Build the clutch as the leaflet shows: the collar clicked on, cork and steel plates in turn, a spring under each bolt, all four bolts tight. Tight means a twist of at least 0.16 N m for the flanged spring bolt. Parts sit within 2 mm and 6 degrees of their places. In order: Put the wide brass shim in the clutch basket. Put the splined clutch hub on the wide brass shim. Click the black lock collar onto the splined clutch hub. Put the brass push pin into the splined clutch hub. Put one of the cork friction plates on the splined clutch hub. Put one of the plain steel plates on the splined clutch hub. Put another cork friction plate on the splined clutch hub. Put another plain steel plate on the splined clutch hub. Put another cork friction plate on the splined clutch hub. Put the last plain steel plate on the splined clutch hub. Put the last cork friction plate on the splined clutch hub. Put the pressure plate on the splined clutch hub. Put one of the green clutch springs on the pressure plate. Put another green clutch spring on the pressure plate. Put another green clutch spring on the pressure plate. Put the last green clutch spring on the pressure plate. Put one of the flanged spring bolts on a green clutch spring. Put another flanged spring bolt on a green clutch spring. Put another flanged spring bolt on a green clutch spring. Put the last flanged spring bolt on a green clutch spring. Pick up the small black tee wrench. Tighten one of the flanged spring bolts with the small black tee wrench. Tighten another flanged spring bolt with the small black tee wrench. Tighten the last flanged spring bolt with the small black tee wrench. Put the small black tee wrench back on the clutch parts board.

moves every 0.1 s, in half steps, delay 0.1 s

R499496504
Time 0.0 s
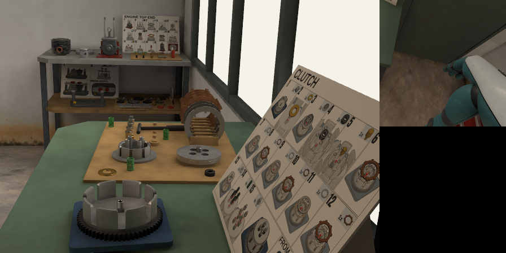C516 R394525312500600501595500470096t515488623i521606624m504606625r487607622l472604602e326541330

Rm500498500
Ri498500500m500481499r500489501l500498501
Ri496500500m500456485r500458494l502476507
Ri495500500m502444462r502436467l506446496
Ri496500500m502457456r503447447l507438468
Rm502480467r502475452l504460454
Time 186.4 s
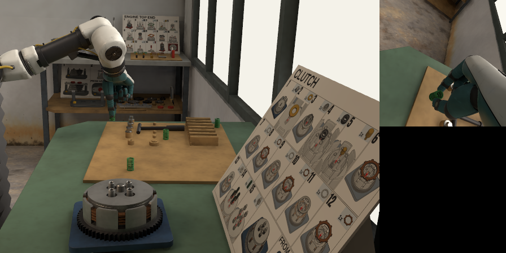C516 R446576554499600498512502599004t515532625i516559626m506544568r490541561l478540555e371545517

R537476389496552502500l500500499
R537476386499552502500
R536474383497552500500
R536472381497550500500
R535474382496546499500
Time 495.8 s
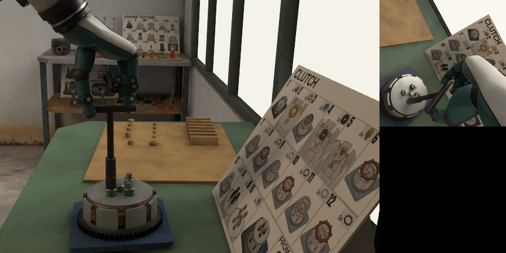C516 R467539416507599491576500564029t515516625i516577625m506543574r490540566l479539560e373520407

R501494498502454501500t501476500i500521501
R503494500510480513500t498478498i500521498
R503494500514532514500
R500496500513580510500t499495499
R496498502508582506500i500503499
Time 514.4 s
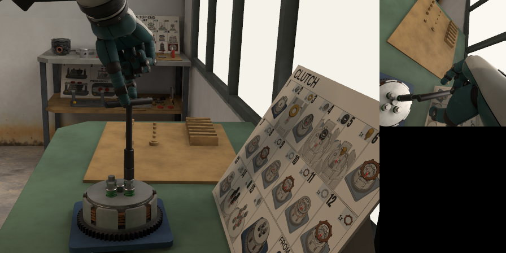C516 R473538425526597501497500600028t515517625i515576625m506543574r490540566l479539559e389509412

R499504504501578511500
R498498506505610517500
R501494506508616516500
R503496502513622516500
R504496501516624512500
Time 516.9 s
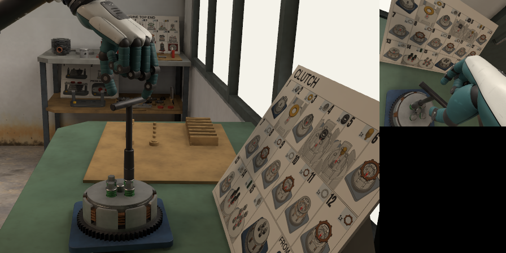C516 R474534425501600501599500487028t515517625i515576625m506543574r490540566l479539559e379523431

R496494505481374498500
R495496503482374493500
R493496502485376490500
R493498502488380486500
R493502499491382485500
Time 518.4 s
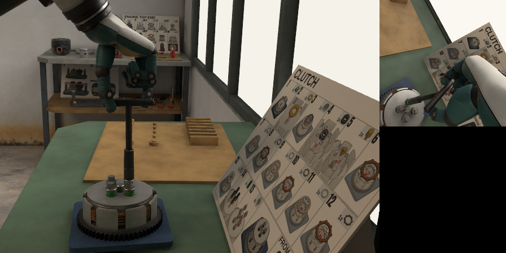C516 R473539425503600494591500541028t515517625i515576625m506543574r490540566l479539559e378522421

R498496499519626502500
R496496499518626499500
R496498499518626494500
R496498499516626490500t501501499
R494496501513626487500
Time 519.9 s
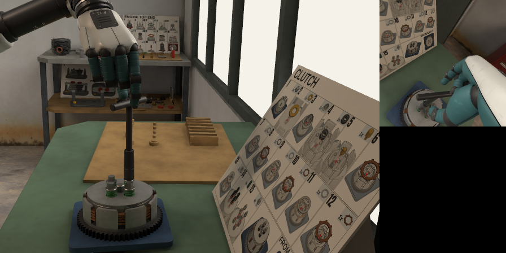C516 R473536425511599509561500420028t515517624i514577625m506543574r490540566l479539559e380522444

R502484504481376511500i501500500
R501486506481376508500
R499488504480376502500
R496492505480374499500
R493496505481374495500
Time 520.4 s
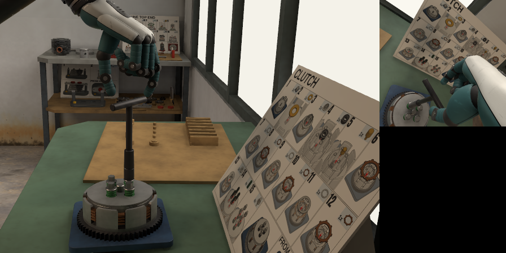C516 R474533425501600496598499518028t515517624i515577625m506543574r490540566l479539559e380522426

R495496503483374492500
R493496502486378489500
R494498501488380486500
R493508499492384484500
R494524498497388485500
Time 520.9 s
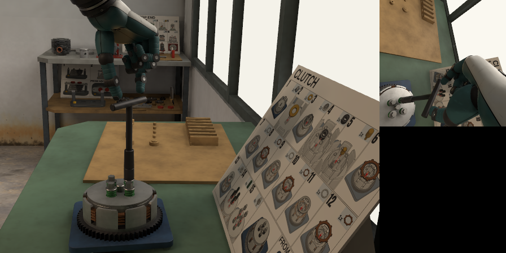C516 R473534425521598493530500595028t515517624i515577625m506543574r490540566l479539559e385513412

R494532498500404487500
R496520499502440491500
hold
hold
R496496502
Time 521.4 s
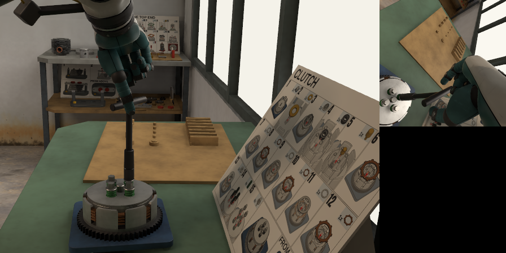C516 R473539425528596505485500599028t515517624i515577625m506543574r490540566l479539559e391507412

hold
hold
R499498504498544509500
R501500506498590516500
R501498506503614518500
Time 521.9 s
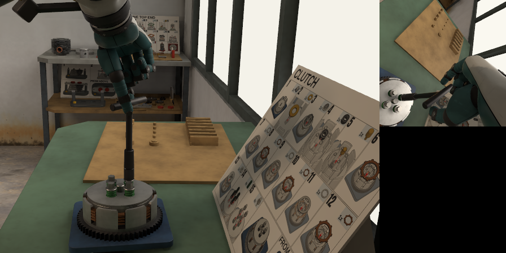C516 R473539425522598496515501599028t515517624i515577625m506543574r490540566l479539559e387512412

R502494504508616516500
R502496504510620513500
R503496502511624512500
R502496501517624508500t501500500
R501496498518624504500
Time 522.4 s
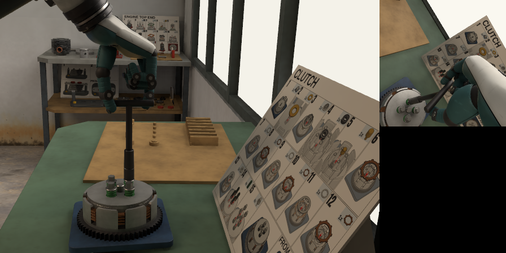C516 R474539425502600495594500535028t514517624i515577625m506543574r490540566l479539559e378522423

R498498499517626501500
R496496499517624498500
R496496499516624492500t501500500
R496496499514624488500
R494496501511624486500
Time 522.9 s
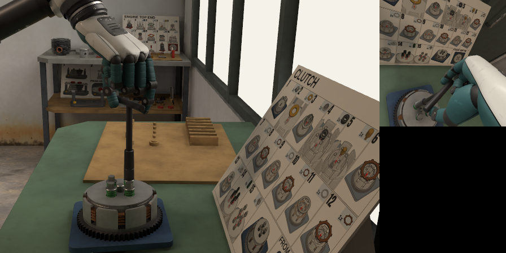C516 R474539424508599509573500432028t515517624i516577625m506543574r490540566l479539559e378524441

R495496503507622485500
R495496506505618484500
R494498508501616483500
R493494505499574489500
R497488500498492503500
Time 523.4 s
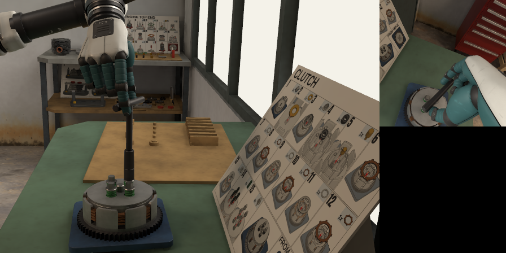C516 R473539425526597496487499401028t515517624i515577625m506543574r490540566l479539559e387515452

R500484497499424514500
R498482496496394518500
R500480497495386516500
R502482501490384515500t499500500
R505482504486380514500
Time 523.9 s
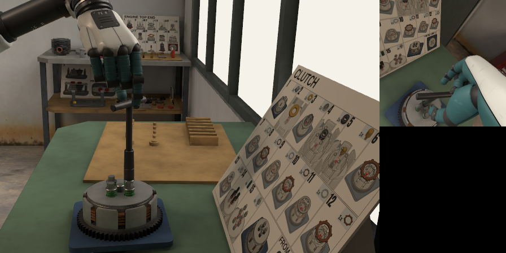C516 R473536424509599508566500425028t516517624i515577625m506543574r490540566l479539559e380522443

R503484505484376510500
R501486506482374506500
R496490505480374502500
R496494505480376499500
R495496503482376496500
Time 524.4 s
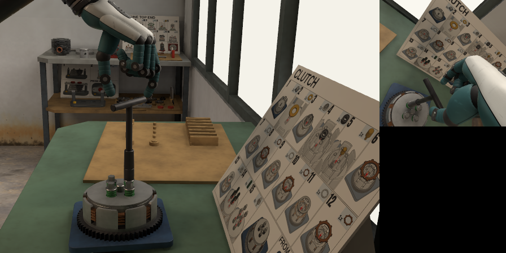C516 R474534425501600494597500525028t515517624i515577625m506543574r490540566l479539559e380521425

R495496503486376492500
R493498502489376488500
R493498499491378485500
R493510499494386485500
R494528498498392486500
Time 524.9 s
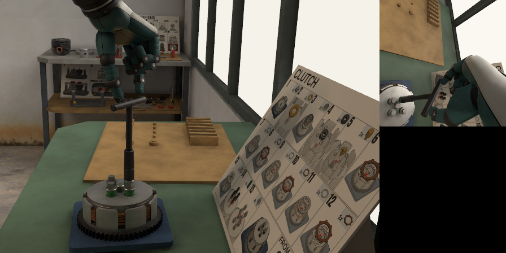C516 R473535425521598494524501597028t515517624i515577625m506543574r490540566l479539559e387512412

R496532499502434491500
R499516502502516501500
R499504504500584513500
R498496506505612517500
R501494506509618515500
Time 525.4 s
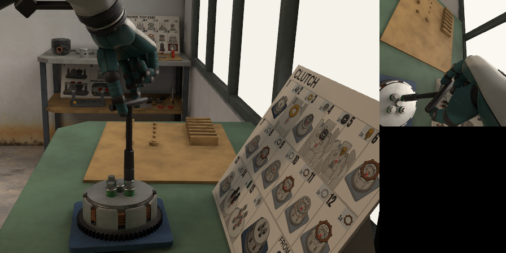C516 R473539425516598492542501591028t514517624i515577625m506543574r490540566l479539559e383515413

R503496502513622513500t501500500
R503496502514624511500
R503496500517626508500
R500496500518626504500t501501500
R498496499517626498500
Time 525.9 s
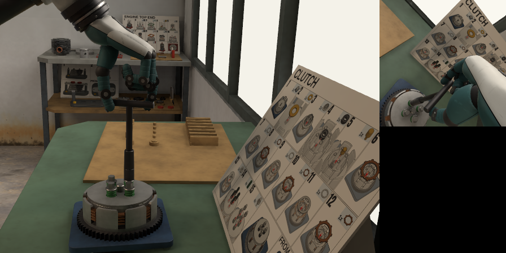C516 R474539425500600499600500504028t515517624i515577625m506543574r490540566l479539559e378524428

R496496499517624495500
R494498501515624491500
R494496501513624487500
R495496503510624485500
R495498503507622485500
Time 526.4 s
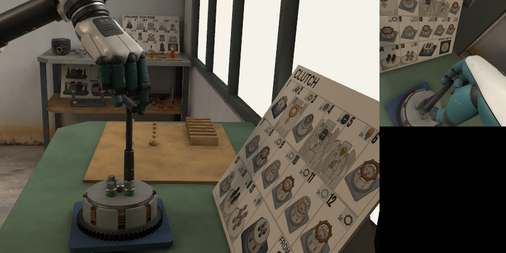C516 R473539425514599508549500413028t515517624i516577625m506543574r490540566l479539559e380522446

R493498505504618482500i499500500
R495496506501610483500
R496490505499544494500
R498484499498460509500
R498484496498406516500
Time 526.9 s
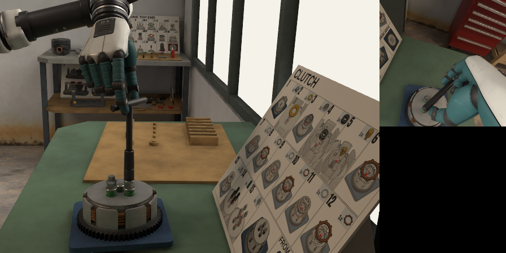C516 R474539425523597500499500400028t515517624i515577625m506543574r490540566l479539559e386517451

R500482497495390516500
R500480500492386517500
R503480502488380516500
R505482504484376513500
R502486504483376509500
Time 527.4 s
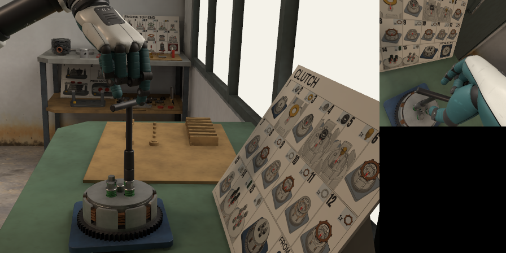C516 R474535425504600506585500448028t515517624i515577625m506543574r490540566l479539559e380523439

R499488504482376506500
R496492505482374501500
R495494506482374496500
R493496505484374495500
R495496503485376490500
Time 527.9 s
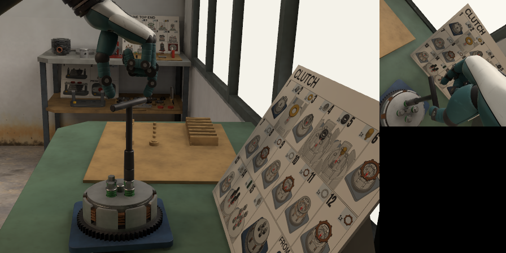C516 R474534425505599491585501553028t515517624i515577625m506543574r490540566l479539559e381519420

R494496501490378487500
R493502499493382487500
R492518497497388485500
R494534498500398484500
R496528499501466496500
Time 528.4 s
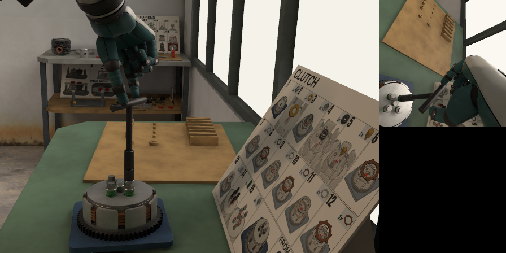C516 R473538424525597499500501600028t515517624i515577625m506543574r490540566l479539559e389509412

R498510506501546508500
R498500506503600515500
R501494506506616515500
R502494504509620515500
R503496502513624513500t500499500
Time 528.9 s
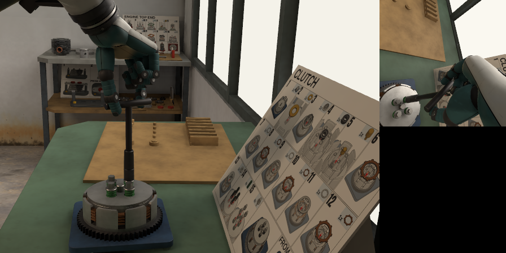C516 R473539425510599491567500574028t515517624i515577625m506543574r490540566l479539559e381518416

R504496501515624510500
R503496500516626505500
R498496499517626501500
R496496499518626497500
R496498499518624494500
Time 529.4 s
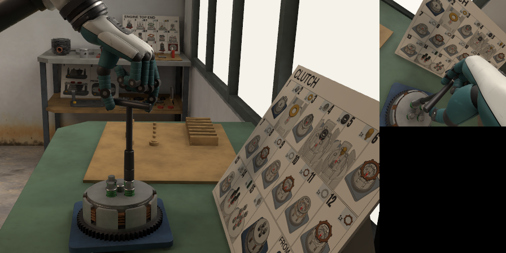C516 R474539425501600504596500473029t515516624i515577625m506543574r490540566l479539559e377524433

R496498499515624491500t500501500
R494496501512624489500
R495496503507624485500
R493496505504620482500
R494496508502616481500i501500500
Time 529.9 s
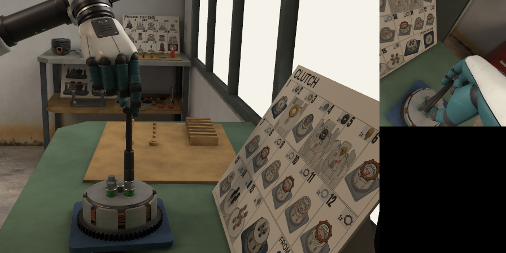C516 R473540425520598504522500403028t515517624i515577625m506543574r490540566l479539559e382520449

R495496506500602484500
R495496503497560490500
R496496502497522498500i500499500
R496496502500504500500
hold
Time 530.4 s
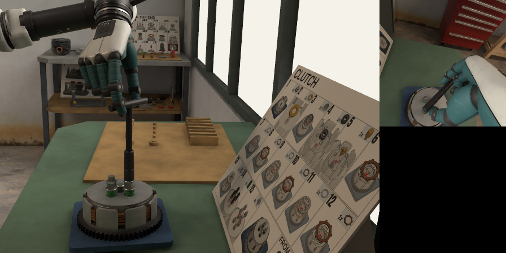C516 R473540425527596492475499403028t515517624i516577625m506543574r490540566l479539559e389513453

Ri499500500
R499494502499492502500
R500492500501470506500
R498490499501450508500
R497488498503440510500
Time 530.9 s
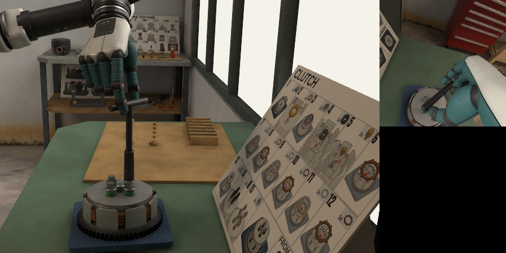C516 R474539425524597498493500400028t515517624i515577625m506543574r490540566l479539559e386516452

R497486498500432510500
R501484498497414513500
R503482500494396513500
R503480500490384513500
R500482503486378512500
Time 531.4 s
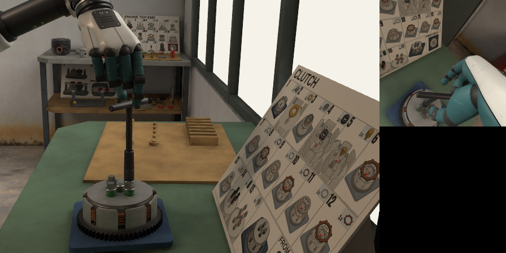C516 R474536424509599509568500426028t515517624i515577625m506543574r490540566l479539559e380522442

R499484504483376509500
R499488504482376506500
R499490504480374502500
R498494506481374498500
R495496506483376492500
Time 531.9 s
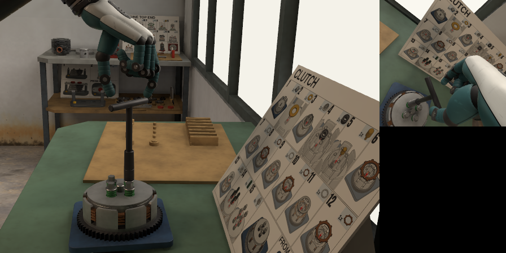C516 R474534425501600495596500528028t515517624i515577625m506543574r490540566l479539559e380521424

R492498504486378489500
R492498501487378487500
R493498499491380485500
R496510499495388483500
R494528498500396484500
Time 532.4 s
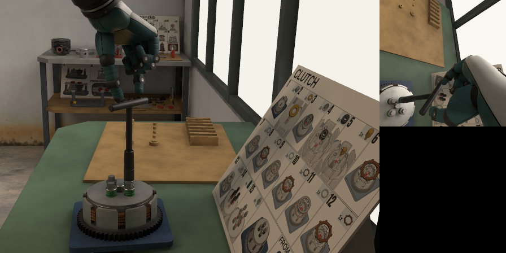C516 R473535425521598495523500597028t515517624i515577625m506543574r490540566l479539559e386512412

R496532499502436491500
R498516503500516503500
R499502504502584514500
R498496506505612517500
R501494506508618516500
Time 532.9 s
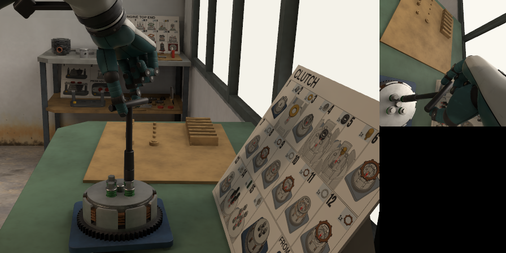C516 R473539425516598493542499591028t515517624i515577625m506543574r490540566l479539559e383515413

R502496504512622514500
R504496501516624512500
R503498500517626508500
R501496498516626505500
R498496499517626501500
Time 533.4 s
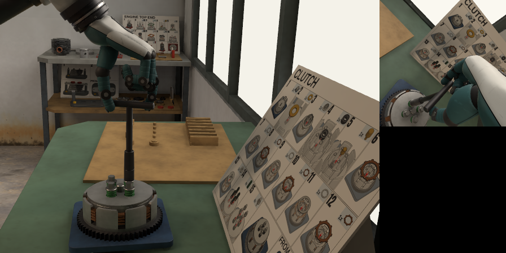C516 R474539425500600500600500504028t515517624i515577625m506543574r490540566l479539559e377524427

R496496499518624497500
R494498501516624492500
R494496501513624490500t501500500
R493496502510624487500
R493498505507622485500i501500500
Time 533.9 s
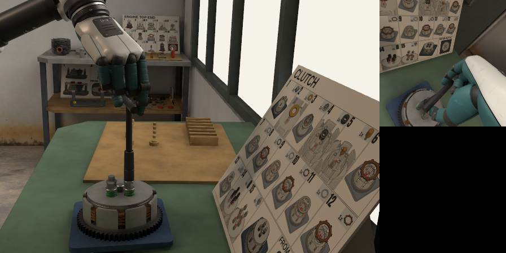C516 R473539424514599509550501413028t515517624i515577625m506543574r490540566l479539559e380522445

R493498505502618484500
R495496506500610484500
R496490505498544493500
R498486499499460507500
R498484496498406516500
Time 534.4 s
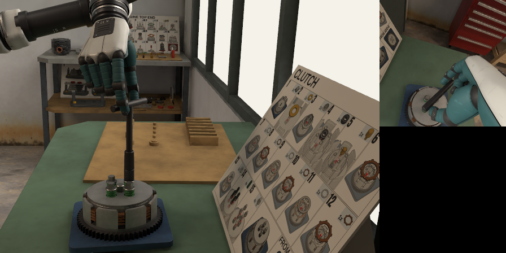C516 R474539425524597500499501400028t515517624i516577625m506543574r490540566l479539559e385517451

R500480497495388516500t499500500i499500500
R501480498492384517500
R504480501489380514500
R502482504486376512500
R501486506482376506500
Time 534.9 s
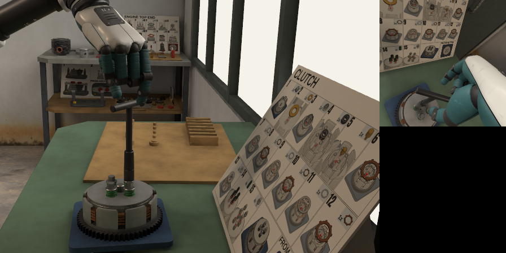C516 R474535424504600507585501448028t515517624i515577625m506543574r490540566l479539559e380523438

R499488504482374503500
R498492506482374501500
R496494505481374495500
R493496505483376492500
R493496502486376489500
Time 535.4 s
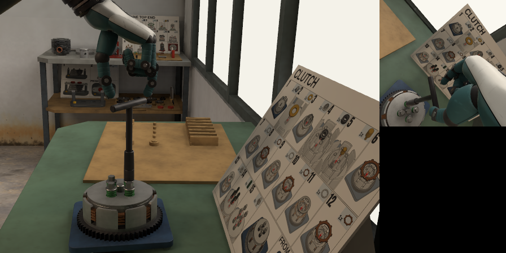C516 R474534425505600492584500553028t515517624i515577625m506543574r490540566l479539559e381519419

R493498502488378486500
R493504499492382484500
R494518498497390485500
R495530496498398486500
R496526502499460494500
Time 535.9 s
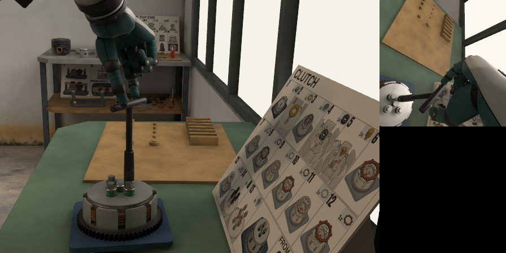C516 R473538424525597500500500600028t515517624i515577625m506543574r490540566l479539559e389509412

R498510506502542507500
R498500506503596515500
R499494504505614517500
R502496504509620515500t501500500
R503496502513622513500
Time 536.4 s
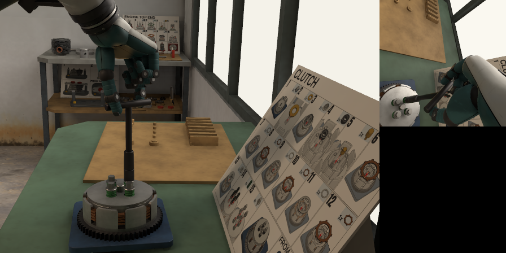C516 R473539425510599491565500576028t514517624i515577625m506543574r490540566l479539559e381518415

R503498500517624511500
R501496498517626508500
R500496500518626504500
R497496500518624499500
R496498499517624495500
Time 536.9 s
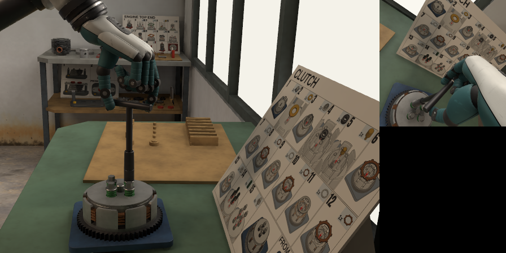C516 R474539425501600505597500476028t515517624i515577625m506543574r490540566l479539559e377524432

R494498498515626491500
R494496501512624489500
R495496503508624486500
R493496505507622485500
R493498505502618484500
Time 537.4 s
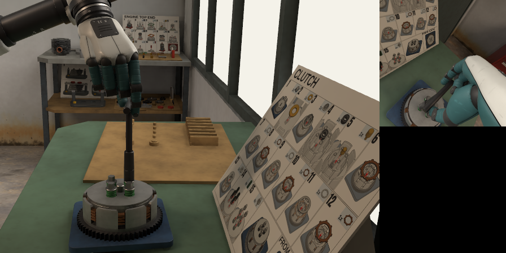C516 R473540425520598506524501403028t515517624i515577625m506543574r490540566l479539559e382520449

R493496505498596486500
R498490503497518498500
R498484499500440510500i501499500
R498482496498398516500
R500480497495388516500
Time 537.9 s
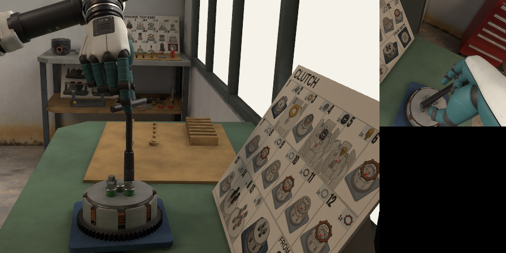C516 R473538425519598505524501403028t515517624i515576625m506543574r490540566l479539559e383520449

R503480500490384515500
R503480502486380514500
R503484505484376510500i499500500
R501486506482374506500
R499488504482376503500
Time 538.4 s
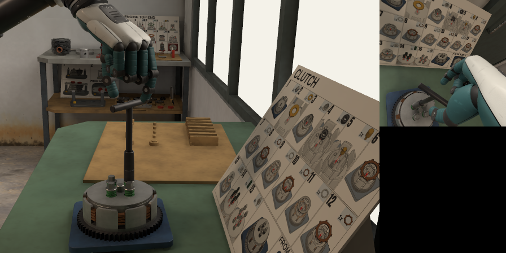C516 R474534425501600503597500475028t515517624i515576625m506543574r490540566l479539559e379523433

R496492505480376499500
R495496506482376493500
R493498505485376490500
R493498502486378489500
R493496499490380487500
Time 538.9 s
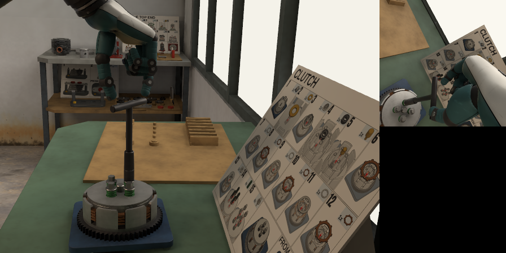C516 R473534425511599490566500575028t515517624i515576625m506543574r490540566l479539559e382517415

R494496501494406488500
R496496499499450494500
R496498502501486498500
R496496502
hold
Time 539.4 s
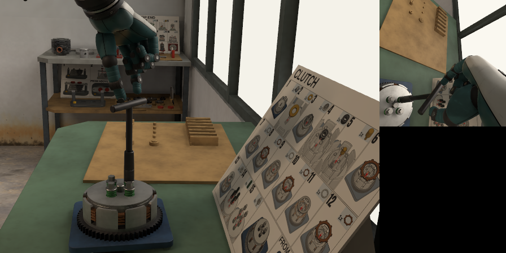C516 R473534425520598495529499596028t515517624i515576625m506543574r490540566l479539559e386512411

hold
hold
hold
R497498500
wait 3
R497514500499460494500
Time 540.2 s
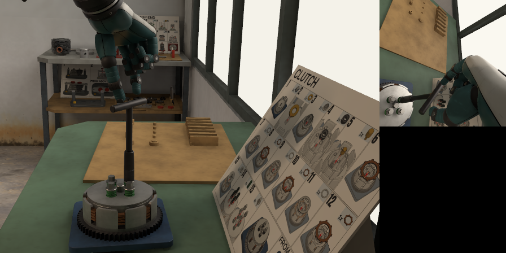C516 R473534425520598495529499596028t515517624i515576625m506543574r490540566l479539559e386512411

R496530499497422488500
R496530499500424487500
R496512502501460493500
R496500502
hold
